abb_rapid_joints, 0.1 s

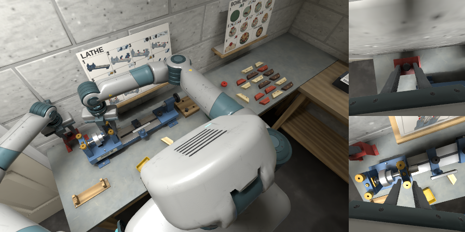R joints 87 7 -87 93 -94 92 -68, 560 79 197, 0 0 -100, -43 -90 0, 35. L joints 79 39 -88 87 72 -76 51, 724 259 107, 21 0 -98, 3 -100 0, 41. Torso joints 806. Base. Camera 49 83 926, 47 -34 -82, -57 -82 1
T_ROB_R: MoveAbsJ [86.6,6.6,-87.5,93.2,-93.8,92.1,-67.9], vmax, fine, tool0;
T_ROB_R: g_MoveTo 34.9;
T_ROB_L: MoveAbsJ [78.6,39.0,-88.1,86.7,71.8,-76.3,51.4], vmax, fine, tool0;
T_ROB_L: g_MoveTo 40.8;
Set_torso [805.6];
Set_base [0.0,0.0,0.0];

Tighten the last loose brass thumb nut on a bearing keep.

T_ROB_R: MoveAbsJ [87.1,6.7,-88.2,93.1,-93.2,91.4,-102.5], vmax, fine, tool0;
